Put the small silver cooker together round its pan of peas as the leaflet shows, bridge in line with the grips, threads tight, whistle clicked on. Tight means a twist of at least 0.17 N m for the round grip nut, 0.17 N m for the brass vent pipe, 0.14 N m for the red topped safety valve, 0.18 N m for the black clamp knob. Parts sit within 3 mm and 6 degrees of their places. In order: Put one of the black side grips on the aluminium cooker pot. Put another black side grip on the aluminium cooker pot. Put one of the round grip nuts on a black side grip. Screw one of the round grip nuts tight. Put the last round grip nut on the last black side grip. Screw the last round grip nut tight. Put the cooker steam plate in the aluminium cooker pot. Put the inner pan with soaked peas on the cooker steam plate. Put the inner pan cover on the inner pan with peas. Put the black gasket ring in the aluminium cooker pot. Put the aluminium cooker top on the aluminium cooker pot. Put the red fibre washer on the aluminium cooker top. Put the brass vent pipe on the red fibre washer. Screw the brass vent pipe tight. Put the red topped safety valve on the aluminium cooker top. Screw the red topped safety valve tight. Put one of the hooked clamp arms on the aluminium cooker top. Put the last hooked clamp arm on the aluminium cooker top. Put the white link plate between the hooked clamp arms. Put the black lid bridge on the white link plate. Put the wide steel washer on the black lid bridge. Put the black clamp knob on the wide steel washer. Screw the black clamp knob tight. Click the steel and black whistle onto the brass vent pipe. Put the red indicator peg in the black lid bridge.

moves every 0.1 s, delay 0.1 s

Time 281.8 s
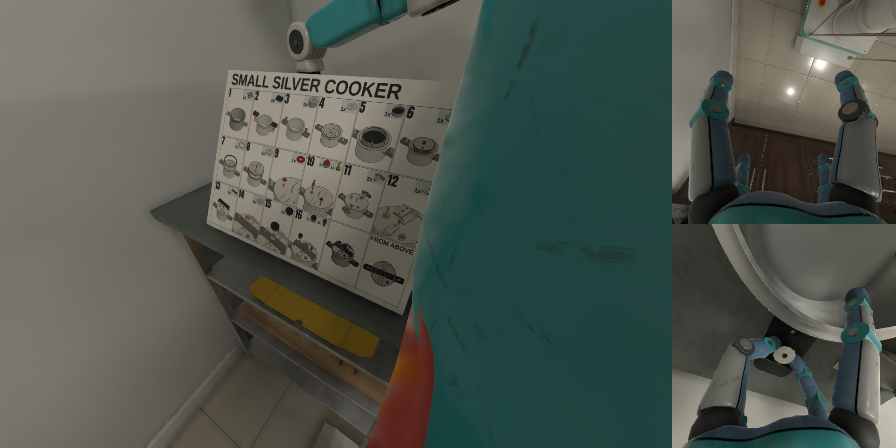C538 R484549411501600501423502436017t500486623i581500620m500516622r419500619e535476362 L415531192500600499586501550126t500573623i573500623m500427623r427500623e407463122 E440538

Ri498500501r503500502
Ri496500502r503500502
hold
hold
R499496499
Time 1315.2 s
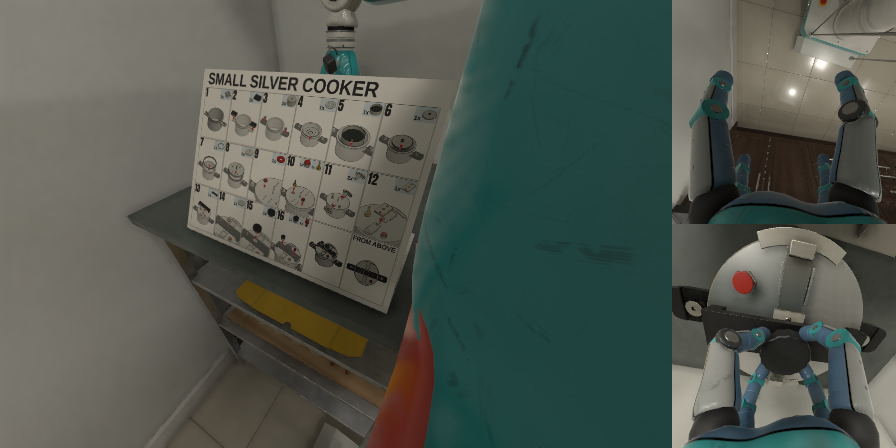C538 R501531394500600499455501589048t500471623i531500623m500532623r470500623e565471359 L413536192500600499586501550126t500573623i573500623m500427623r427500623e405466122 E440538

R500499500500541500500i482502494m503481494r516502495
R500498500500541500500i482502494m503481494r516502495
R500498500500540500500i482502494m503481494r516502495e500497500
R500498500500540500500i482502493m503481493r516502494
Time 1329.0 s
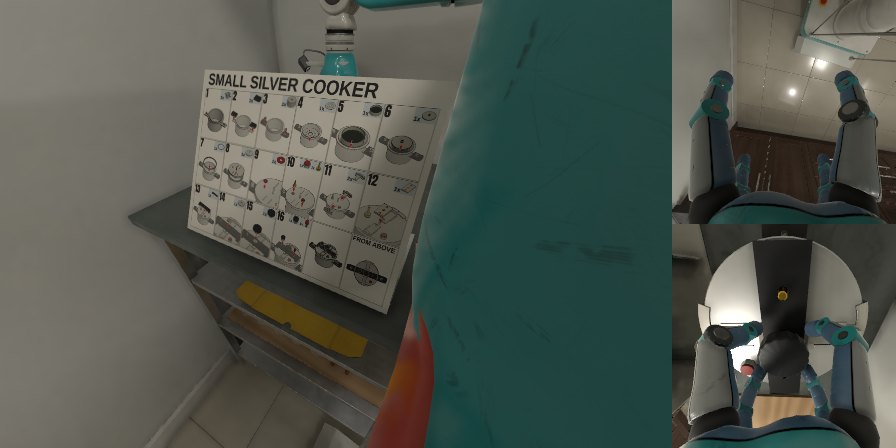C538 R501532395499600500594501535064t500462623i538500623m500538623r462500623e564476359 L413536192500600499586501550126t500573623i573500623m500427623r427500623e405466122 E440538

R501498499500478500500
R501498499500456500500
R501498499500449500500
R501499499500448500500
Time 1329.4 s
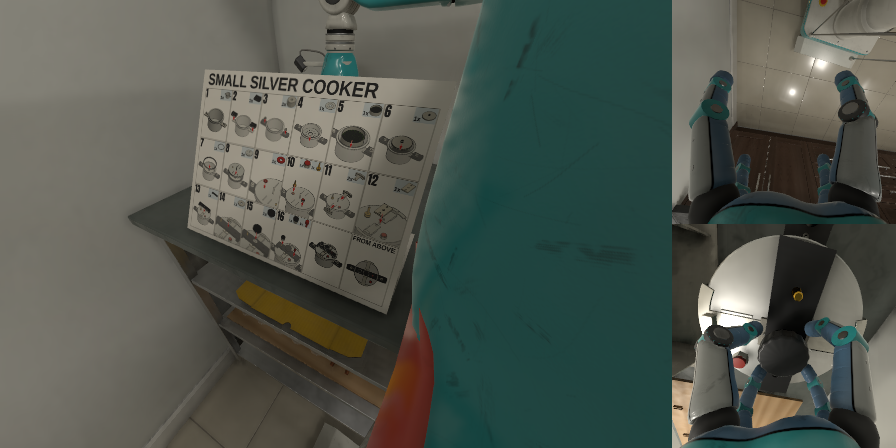C538 R501532395499600500578501563064t500462623i538500623m500538623r462500623e564476359 L413536192500600499586501550126t500573623i573500623m500427623r427500623e405466122 E440538

R501499500500448500500
R501499500500448500500
R500499499500448500500
R500499499500447500500
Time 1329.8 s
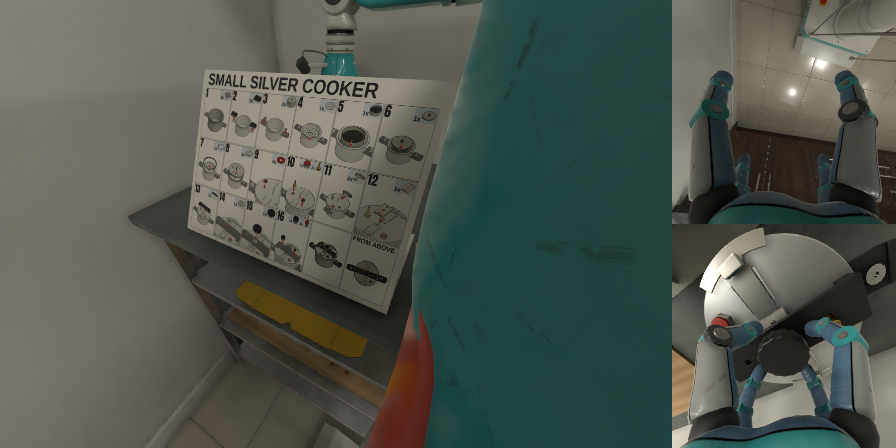C538 R501532395499600499512501599064t500462623i538500623m500538623r462500623e564475359 L413536192500600499586501550126t500573623i573500623m500427623r427500623e405467122 E440538

R501498500500447500500
R501498500500448500500
R501498500500448500500
R501498500500447500500
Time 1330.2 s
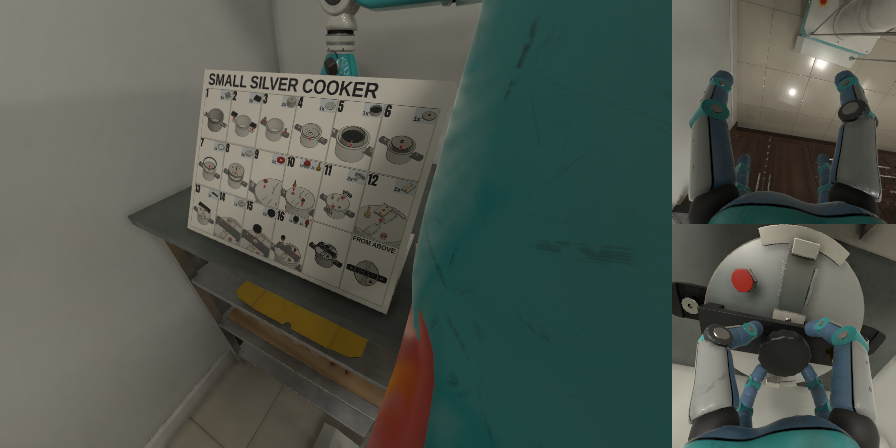C538 R501532395500600499438501578064t500462623i538500623m500538623r462500623e564475359 L413536192500600499586501550126t500573623i573500623m500427623r427500623e405467122 E440538

R501498500500447500500
R500498500500448500500
R500498500500448500500e500496500
R500499500500448500500
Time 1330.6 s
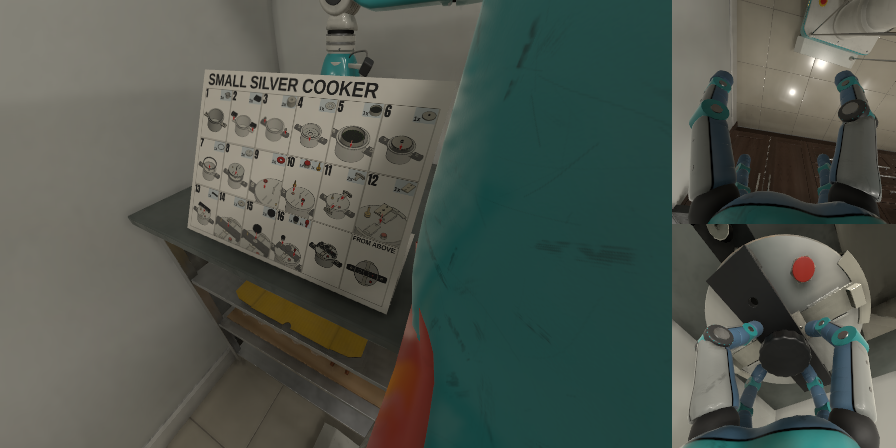C538 R501532394501600499401501511064t500462623i538500623m500538623r462500623e564475359 L413536192500600499586501550126t500573623i573500623m500427623r427500623e405467122 E440538

R500498500500448500500
R500498499500447500500
R500498500500447500500
R501499500500448500500
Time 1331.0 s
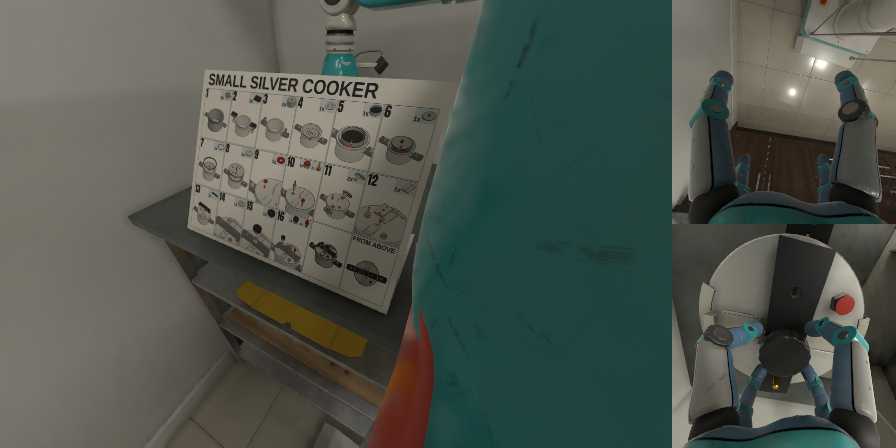C538 R501532394501600500422501438064t500462623i538500623m500538623r462500623e564475359 L413536192500600499586501550126t500573623i573500623m500427623r427500623e405467122 E440538

R501499499500448500500
R501498499500448500500
R501498499500448501500
R501498500500451501500
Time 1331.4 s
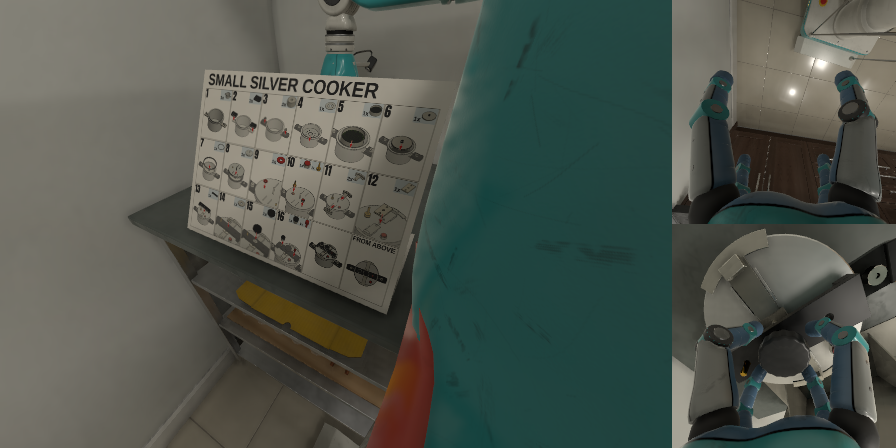C538 R501533394501600501488501401064t500462623i538500623m500538623r462500623e564475359 L413536192500600499586501550126t500573623i573500623m500427623r427500623e405467122 E440538

R500498500500469500500
R500498500
hold
hold
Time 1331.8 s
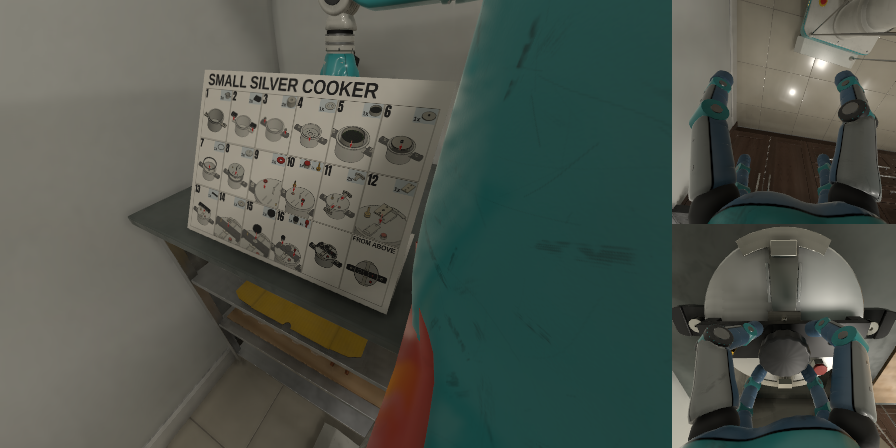C538 R501532394501600501535500406064t500462623i538500623m500538623r462500623e564475359 L413536192500600499586501550126t500573623i573500623m500427623r427500623e405467122 E440538

Rt500504500i496500500m500496500r504500500
Rt500505500i495500500m500495500r505500500
Rm500495500
Rt500504500i495500500m500495500r505500500
Rt500504500i495500500m500495500r505500500
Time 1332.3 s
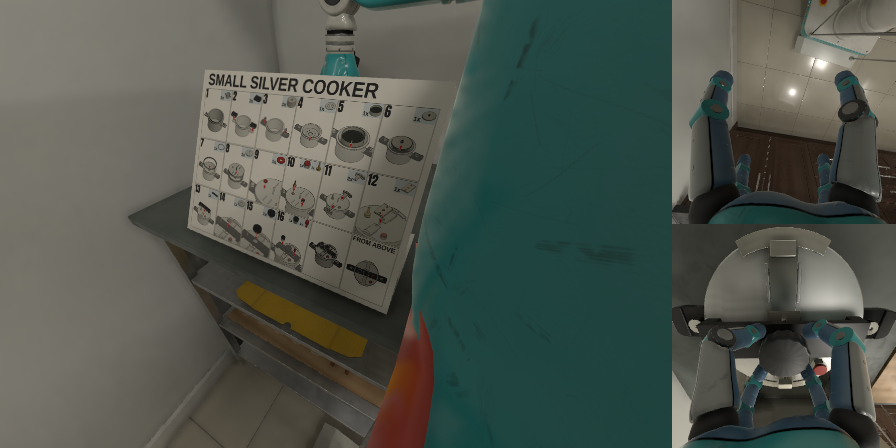C538 R501532394501600501535500406055t500466623i534500623m500534623r466500623e564475359 L413536192500600499586501550126t500573623i573500623m500427623r427500623e405467122 E440538

Rt500504500i495500500m500495500r505500500
Rt500500501i499500500m500499500r501500500
Rt500505499i492500498m500491498r508500498
Rt500510497i484500495m500484495r516500495
Rt500515495i479500492m500478492r521500492
hold
Rt500513495m500480492
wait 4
R500499500
hold
hold
R500499500500504500500
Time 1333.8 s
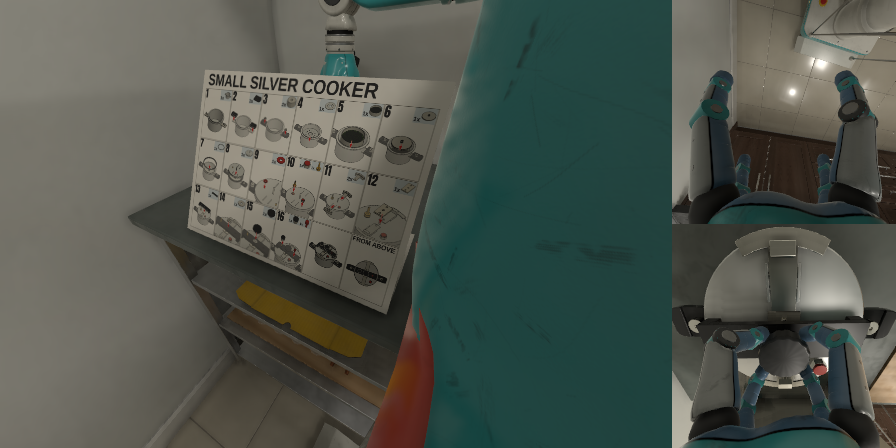C538 R501532394501600501534500406048t500470623i530500623m500531623r469500623e564475359 L413536192500600499586501550126t500573623i573500623m500427623r427500623e405467122 E440538

R500500500500513500500
R500501500500523500500
R500501500500533500500
R500500500500539500500
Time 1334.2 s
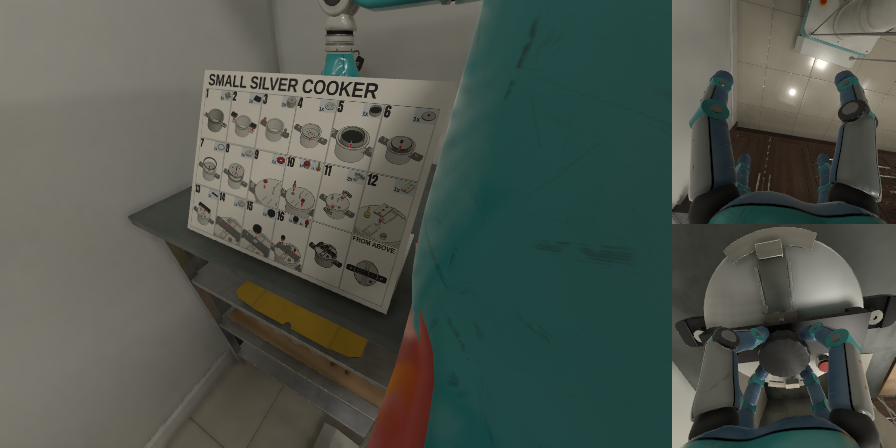C538 R501533394501600501516501401048t500470623i531500623m500531623r469500623e564475359 L413536192499600499586501550126t500573623i573500623m500427623r427500623e405467122 E440538

R500501500500540500500
R500501500500540500500
R500501500500541500500
R500501500500541500500
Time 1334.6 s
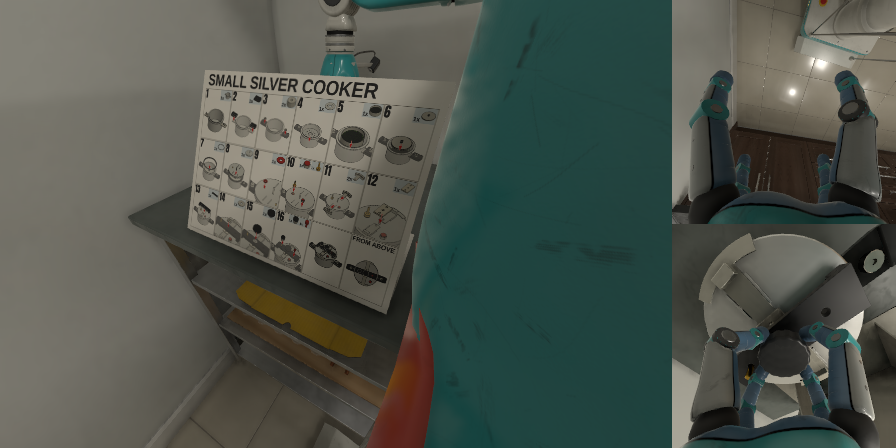C538 R501533394501600500459501409048t500470623i531500623m500531623r470500623e564475359 L413536192500600499586501550126t500573623i573500623m500427623r427500623e405467122 E440538

R500501500500541500500
R500501500500541500500
R500501500500541500500
R500501500500541500500
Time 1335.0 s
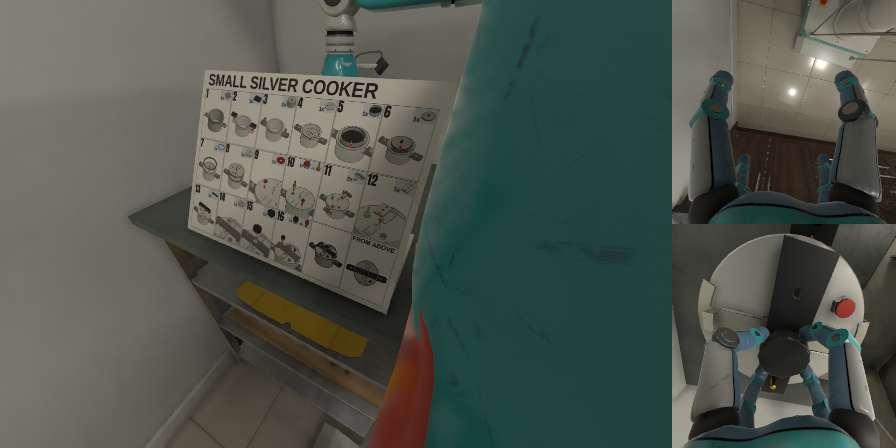C538 R501533394501600500414501449048t500470623i531500623m500531623r470500623e564476359 L413536192500600499586501550126t500573623i573500623m500427623r427500623e405467122 E440538

R500501501500541500500
R500501501500541500500
R500501501500541500500
R500501501500541500500
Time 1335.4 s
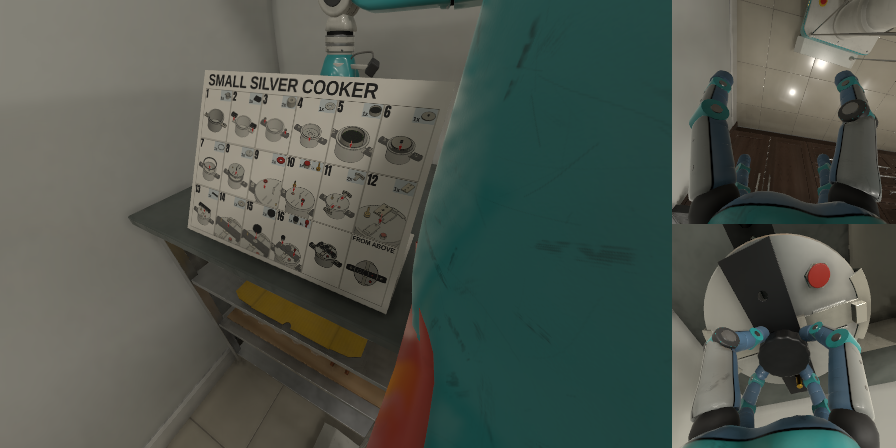C538 R501533395501600499400501507048t500469623i531500623m500531623r470500623e564477359 L413536192500600499586501550126t500573623i573500623m500427623r427500623e405467122 E440538

R500501501500540500500
R500501501500540500500
R500501501500541500500
R500501501500541500500
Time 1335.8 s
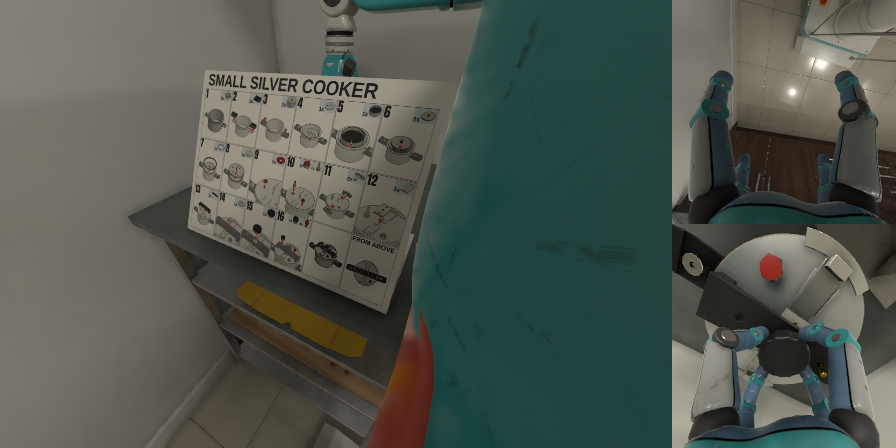C538 R501533395500600499422501562048t500469623i531500623m500530623r469500623e564477359 L413536192499600499586501550126t500573623i573500623m500427623r427500623e405467122 E440538

R500501501500541500500
R500501501500541500500
R500501501500541500500
R500501501500541500500
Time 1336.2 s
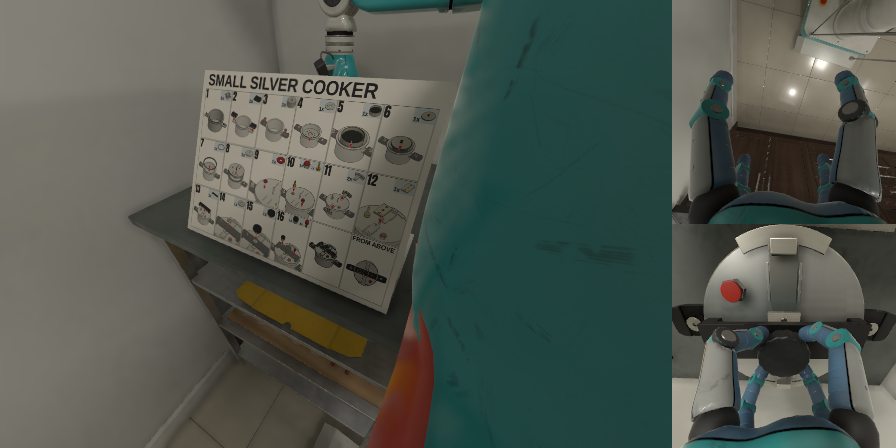C538 R501533395500600499471501596048t500469623i530500623m500530623r469500623e564478359 L413536192499600499586501550126t500573623i573500623m500427623r427500623e405467122 E440538

R500501501500541500500
R500501501500541500500
R500501501500541500500
R500501501500541500500
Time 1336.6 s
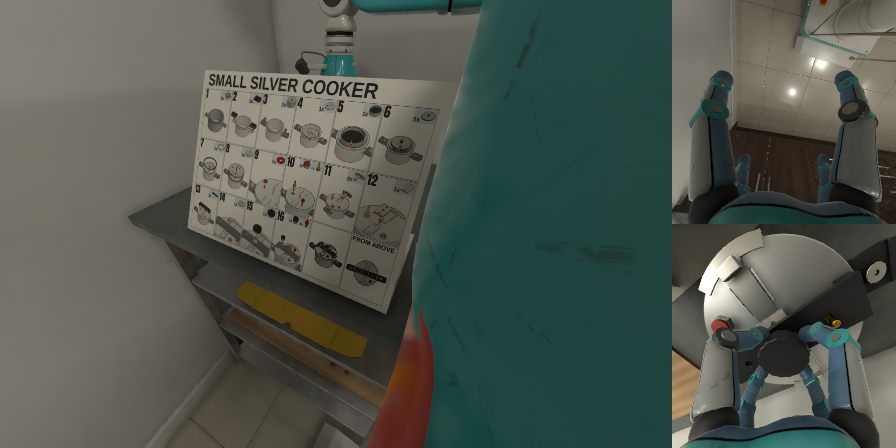C538 R501533395499600499531501595048t500469623i530500623m500530623r469500623e564479359 L413536192499600499586501550126t500573623i573500623m500427623r427500623e405467122 E440538

R500501501500541500500
R500501501500541500500
R500501501500541500500
R500501501500532500500
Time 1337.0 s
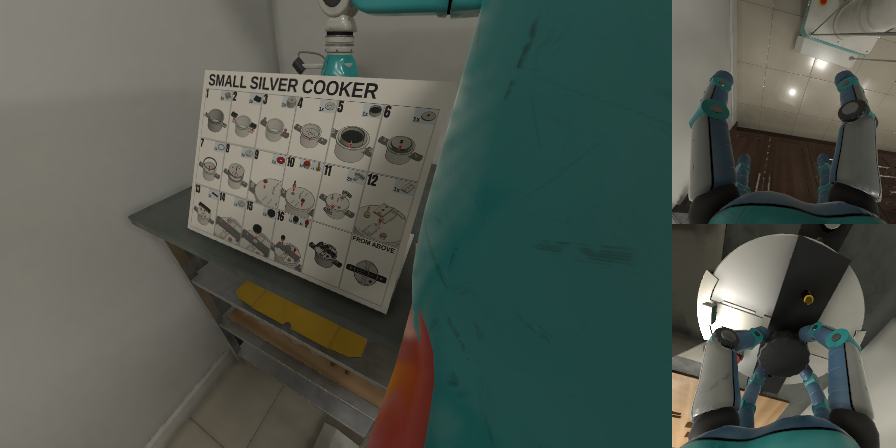C538 R501533395499600500584501554048t500469623i530500623m500531623r469500623e564480359 L413536192499600499586501550126t500573623i573500623m500427623r427500623e405467122 E440538

R500501501500516500500
hold
hold
hold
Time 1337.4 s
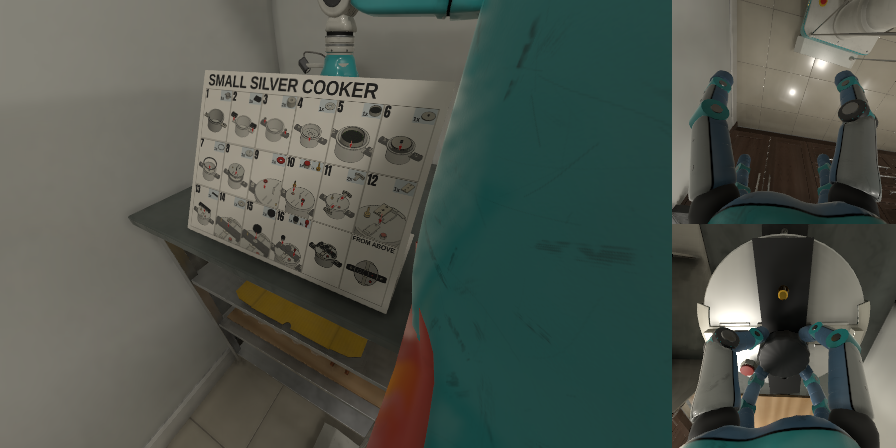C538 R501533395499600500594501535048t500470623i530500623m500531623r469500623e564481359 L413536192500600499586501550126t500573623i573500623m500427623r427500623e405467122 E440538

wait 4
R500499500t500511496i485500495m500484495r516500495
Rt500504499i494500499m500494499r506500499
Rt500499500i501500500m500501500r499500500
Rt500498500i502500500m500502500r498500500
Rt500497500i503500500m500503500r497500500
Rt500496500i504500500m500503500r496500500
Rt500495500i506500500m500506500r495500500
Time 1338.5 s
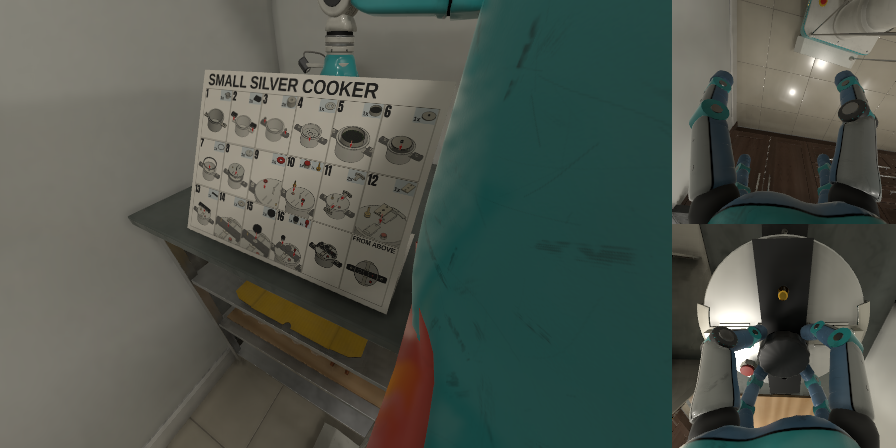C538 R501533395499600500594501535054t500467623i533500623m500534623r466500623e564480358 L413536192500600499586501550126t500573623i573500623m500427623r427500623e405467122 E440538

R501499500t500496500m500504500
Rm500503500
Rt500498500
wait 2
R500497500
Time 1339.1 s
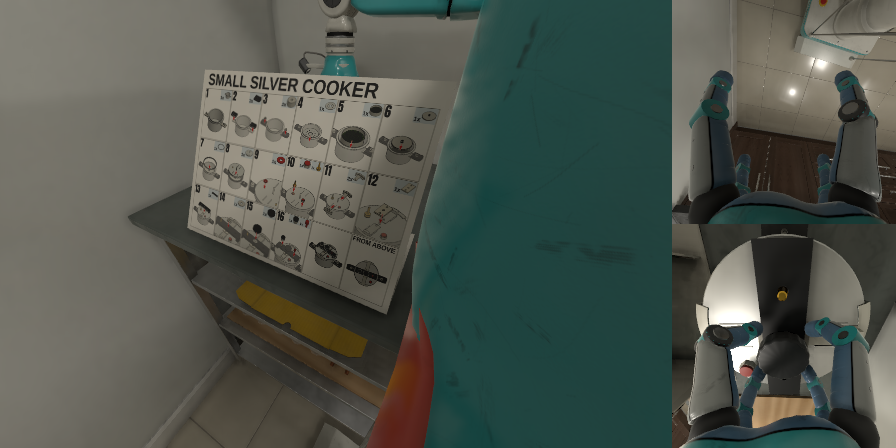C538 R501533395499600500594501535064t500461623i538500623m500538623r462500623e564481358 L413536192500600499586501550126t500573623i573500623m500427623r427500623e405467122 E440538

R500496500
R501496500
hold
hold
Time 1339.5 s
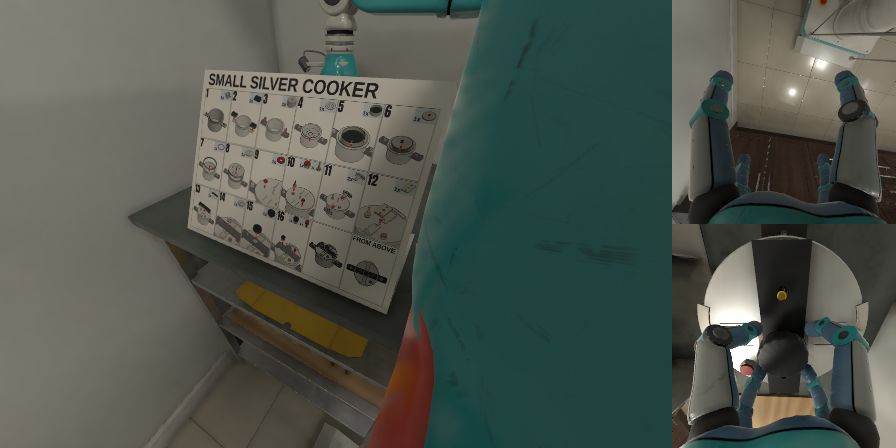C538 R501532395499600500594501535064t500461623i538500623m500538623r462500623e564480358 L413536192500600499586501550126t500573623i573500623m500427623r427500623e405467122 E440538

R500498499
hold
R500498500500498500500
R501498500500480500500
R501498499500460500500
R501498499500450500500
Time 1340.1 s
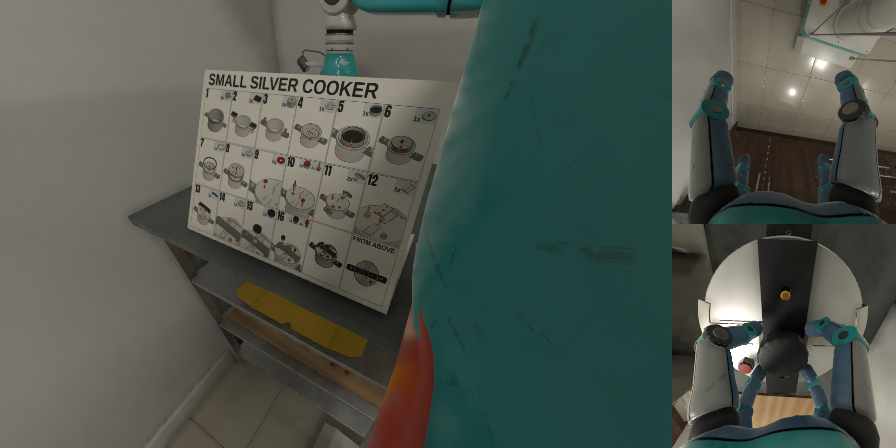C538 R501532395499600500589501546064t500461623i538500623m500538623r462500623e564480358 L413536192500600499586501550126t500573623i573500623m500427623r427500623e405467122 E440538

R501499500500448500500
R501499500500448500500
R500498500500448500500
R500498500500447500500
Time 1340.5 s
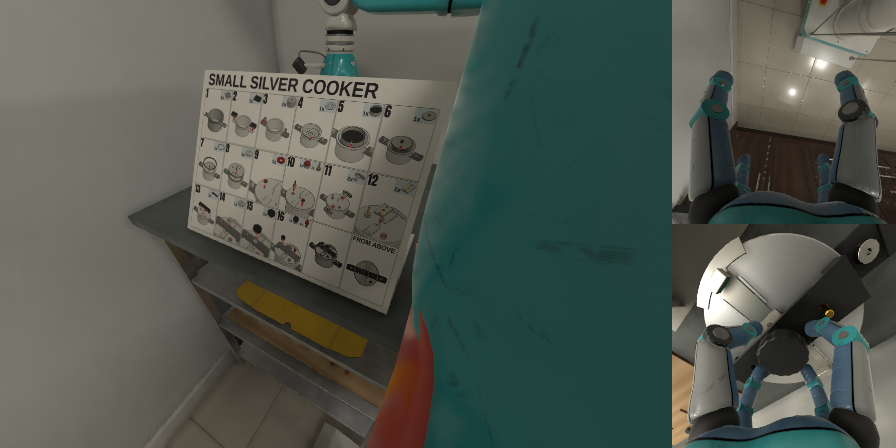C538 R501533395499600499533501595064t500461623i538500623m500538623r462500623e564479358 L413536192500600499586501550126t500573623i573500623m500427623r427500623e405467122 E440538

R501498500500448500500
R501498500500448501500
R501498499500448500500
R500498499500448500500
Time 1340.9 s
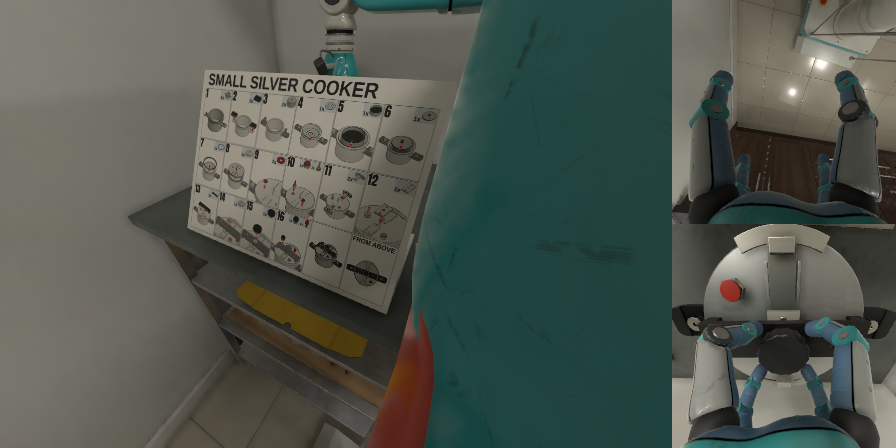C538 R501532395500600499456501590064t500461623i538500623m500538623r462500623e564479358 L413536192500600499586501550126t500573623i573500623m500427623r427500623e405467122 E440538

R500498499500448500500
R500499499500447500500
R501499499500447500500
R500498500500448500500
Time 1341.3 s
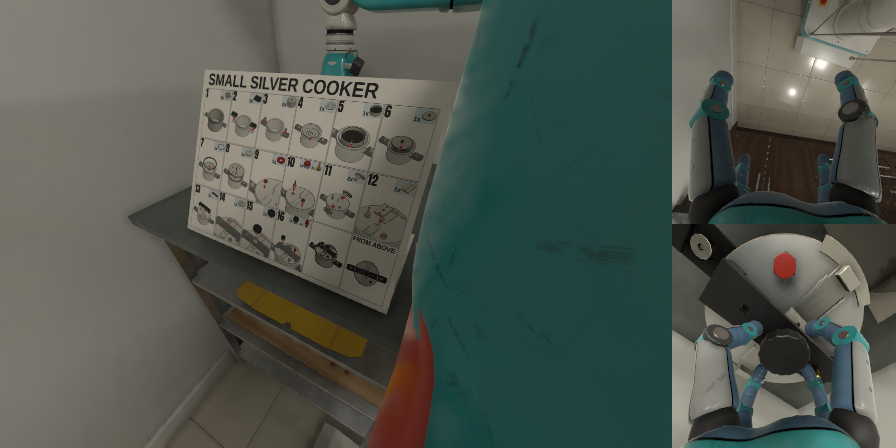C538 R501532395501600499405501532064t500461623i538500623m500538623r462500623e564478358 L413536192500600499586501550126t500573623i573500623m500427623r427500623e405467122 E440538

R500498500500450500500
R500498499500468500500
R501498499500488500500
hold
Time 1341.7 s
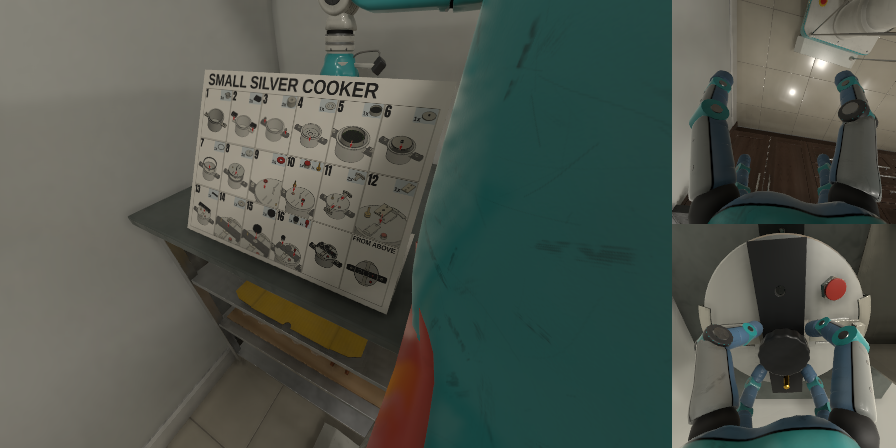C538 R500532394501600500406501467064t500461623i538500623m500538623r462500623e564478359 L413536192500600499586501550126t500573623i573500623m500427623r427500623e405467122 E440538

R501498500500500500500
hold
Rt500503500i497500500m500497500r503500500
Rt500504500i495500500m500495500r505500500
Rt500504500
Rt500504500i495500500m500495500r505500500
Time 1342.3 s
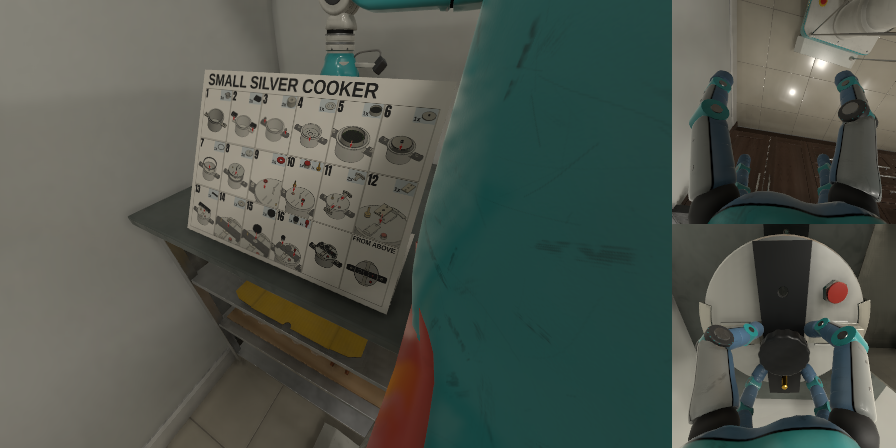C538 R501532394501600500406501465060t500463623i537500623m500536623r464500623e564478359 L413536192500600499586501550126t500573623i573500623m500427623r427500623e405467122 E440538

Rt500504500i495500500m500495500r505500500
Rt500504500m500495500r505500500
Rt500504500i500500501m500500501r505500500
Rt500501500i497500499m500497499r503500499
Rt500507498i487500496m500487496r512500496
Rt500513496i478500492m500478492r520500493
Rt500516494i476500490m500476490r524500490
Ri477500491r523500491
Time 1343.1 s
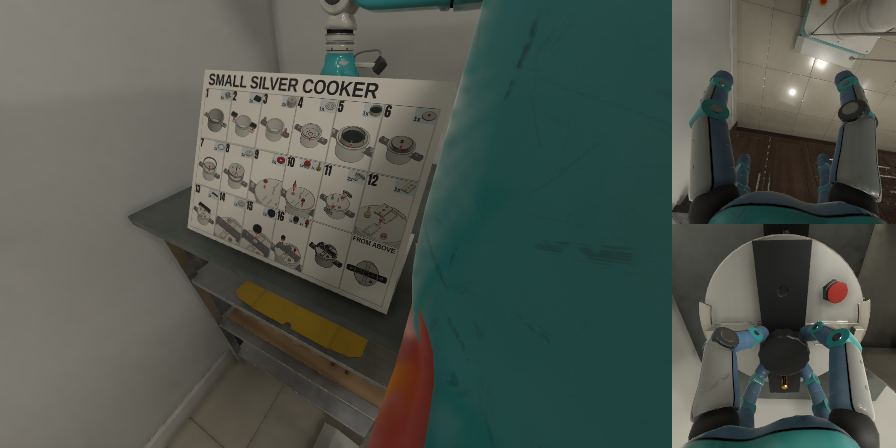C538 R501532394501600500406501465048t500470623i531500623m500530623r470500623e564478359 L413536192500600499586501550126t500573623i573500623m500427623r427500623e405467122 E440538

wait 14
R500499500
R500500500
hold
R500501500
hold
hold
R500501500500506500500
R500501500500513500500
R500500500500516500500
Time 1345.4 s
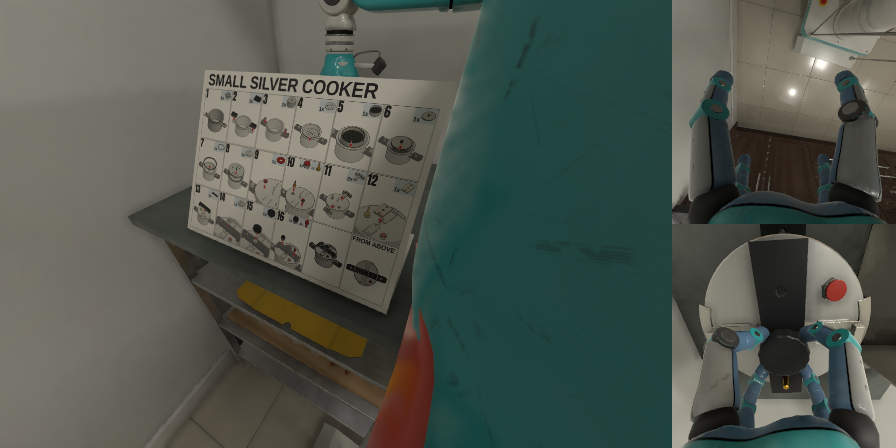C538 R500532394501600500404501471047t500470622i531500623m500530623r470500623e564478359 L413536192500600499586501550126t500573623i573500623m500427623r427500623e405467122 E440538

R501500500500516500500
R501501500500516500500
R501501500500516500500e501498500
R501501500500516500500
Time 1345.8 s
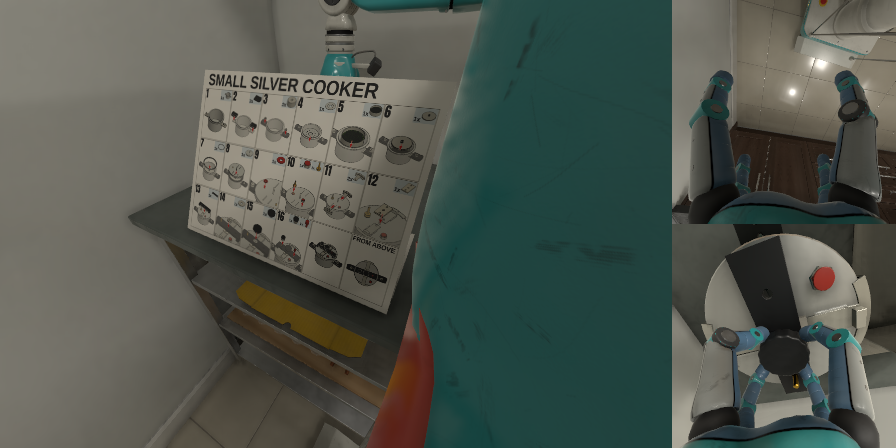C538 R501532394501600500400501495047t500470622i531500623m500530623r470500623e564478359 L413536192500600499586501550126t500573623i573500623m500427623r427500623e405467122 E440538

R501501500500516500500
R501501499500516500500
R501501499500516500500
R501501500499516500500
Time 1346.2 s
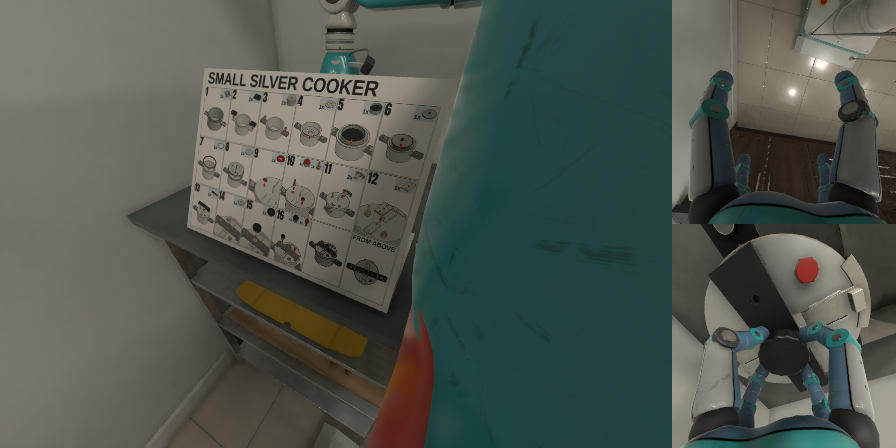C538 R501532395501600500402501518047t500470622i530500623m500530623r470500623e564477359 L413535192499600499586501550126t500573623i573500623m500427623r427500623e405466122 E440538

R501501500499516500500
R501501500500516500500
R501501499500516500500
R501501500500517500500
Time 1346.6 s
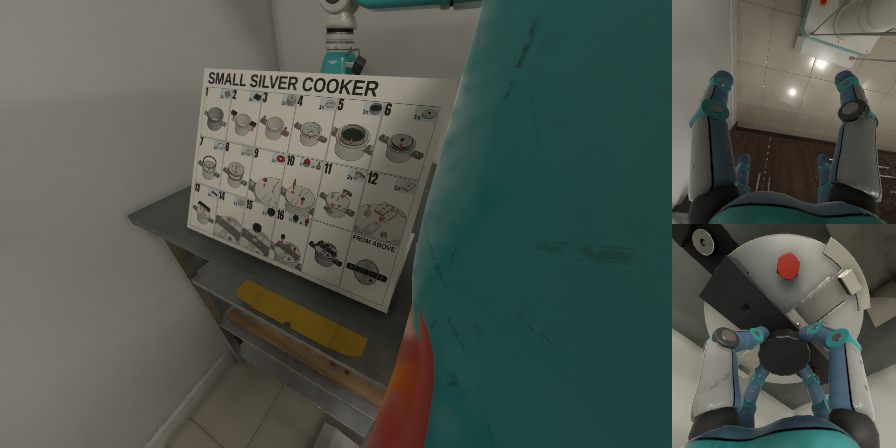C538 R501532395500600499409501540047t500470622i530500623m500530623r470500623e564477359 L413535192500600499586501550126t500573623i573500623m500427623r427500623e405466122 E440538

R501501500500517500500
R500501500500516500500
R500501500500516500500
R501500500500516500500
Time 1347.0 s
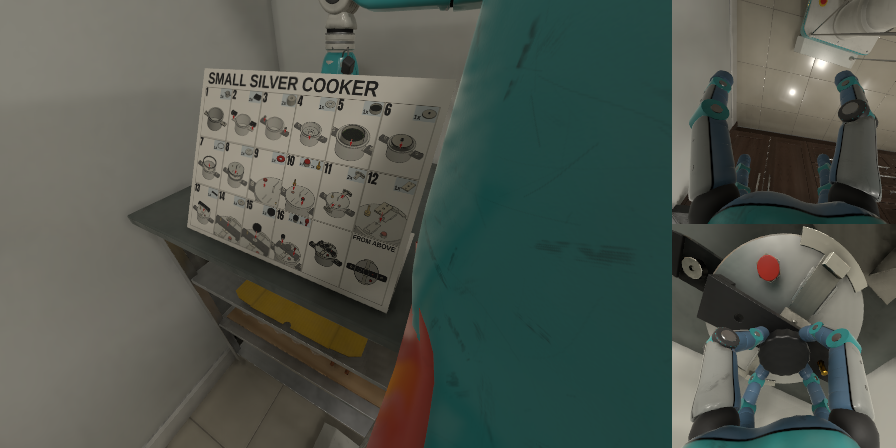C538 R501532395500600499421501561047t500470622i530500623m500530623r470500623e564477359 L413535192500600499586501550126t500573623i573500623m500427623r427500623e405466122 E440538

R501500500500516500500
R500500500500516500500
R500499500500516500500
R500499500500516500500
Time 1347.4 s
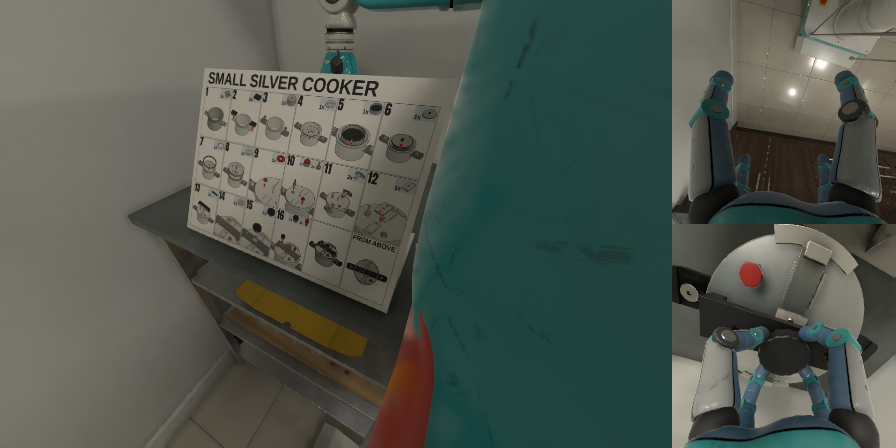C538 R501532395500600499437501578047t500470622i530500623m500530623r470500623e564478359 L413535192500600499586501550126t500573623i573500623m500427623r427500623e405466122 E440538

R501499500500516500500
R500500500500516501500
R500500500500516500500
R500500501500516500500
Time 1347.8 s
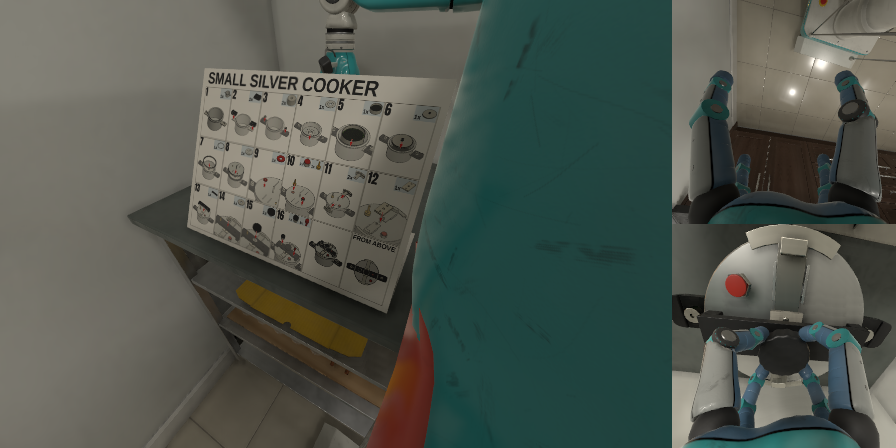C538 R501532395500600499458501591047t500470622i530500623m500530623r470500623e564478359 L413535192500600499586501550126t500573623i573500623m500427623r427500623e405466122 E440538

R500500501500516500500 L500499500
R501500501500516500500
R501500501500515500500
R501500501500515500500
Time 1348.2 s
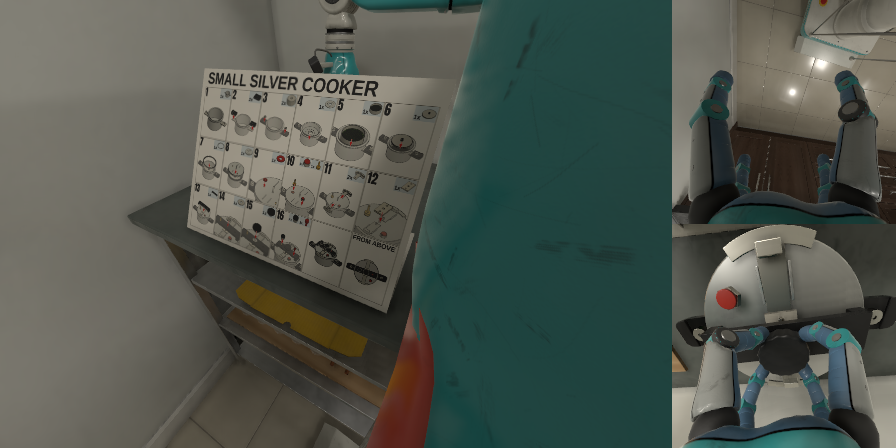C538 R501532395500600499481501598047t500469622i530500623m500530623r470500623e564479359 L413536192500600499586501550126t500573623i573500623m500427623r427500623e405466122 E440538

R501500500500516500500
R501500500500516500500
R501500500500516500500
R501500500500516500500
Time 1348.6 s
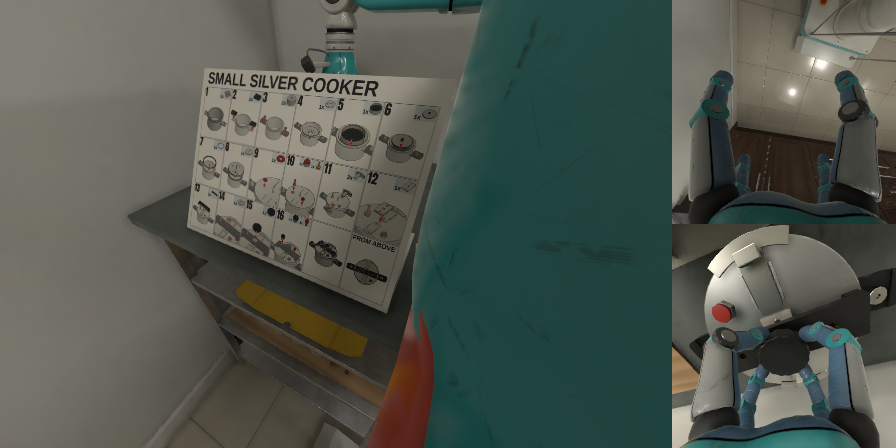C538 R501532395499600499504501600047t500470622i530500623m500530623r470500623e564479359 L413536192500600499586501550126t500573623i573500623m500427623r427500623e405466122 E440538

R500500499500516500500
R500500499500516500500
R500500499500515500500
R500500499500515500500
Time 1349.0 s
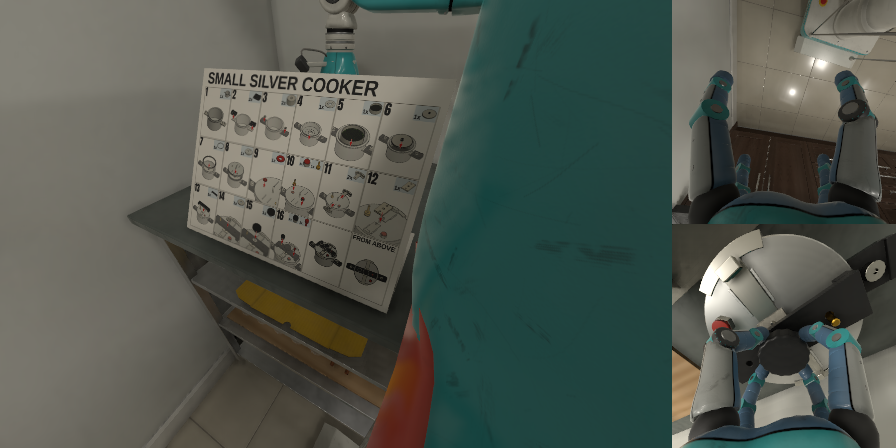C538 R501532395499600499528501596047t500470622i530500623m500530623r470500623e564479358 L413536192500600499586501550126t500573623i573500623m500427623r427500623e405466122 E440538

R500500499500516500500
R500500499500516500500
R500500500500516500500
R500500500500515500500
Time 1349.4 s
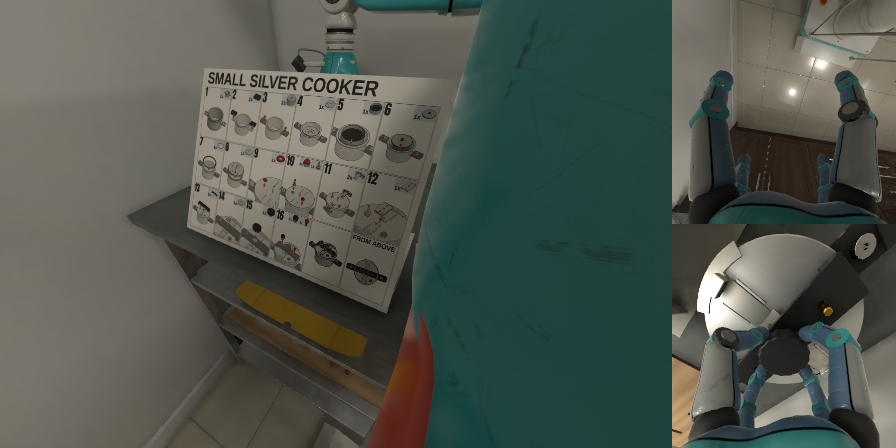C538 R501532395499600500549501587047t500470622i530500623m500530623r470500623e564479358 L413536192500600499586501550126t500573623i573500623m500427623r427500623e405466122 E440538

R500500500500515500500
R500500500500516500500
R500500500500516500500
R500500500500516500500e500498500
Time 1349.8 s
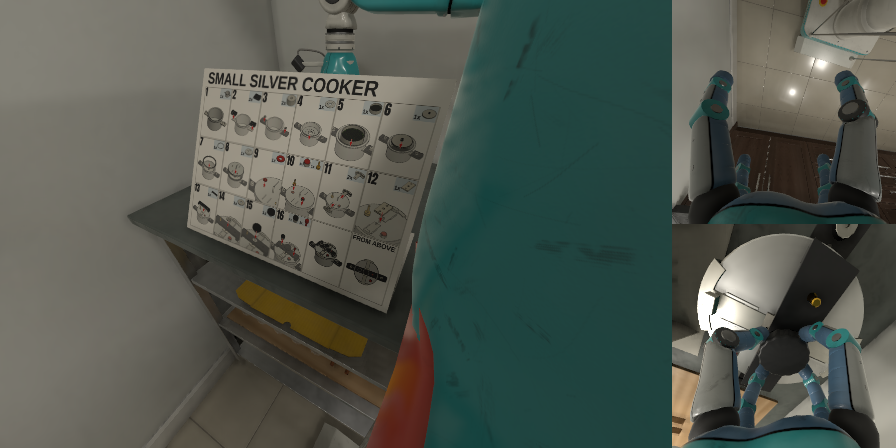C538 R501532395499600500568501573047t500470622i530500623m500530623r470500623e564480358 L413536192500600499586501550126t500573623i573500623m500427623r427500623e405466122 E440538

R500500500500516500500
R500500500500516500500
R500500499500514500500
R500500499500509500500
